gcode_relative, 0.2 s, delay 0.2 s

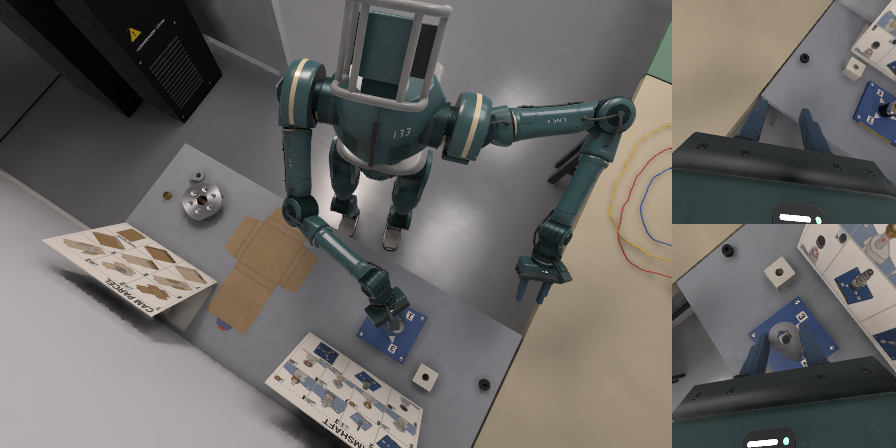R 539 178 160, 36 43 -83, 76 -65 0, 41. L 367 516 185, 70 9 -70, 13 -99 0, 45. Base. Camera 598 79 1304, -26 -13 -96, -27 96 -5

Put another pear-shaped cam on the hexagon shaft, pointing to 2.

T1 G91 G1 X0.3 Y-0.4 Z-10.9 A0.0 B0.0 C0.0 S31.6
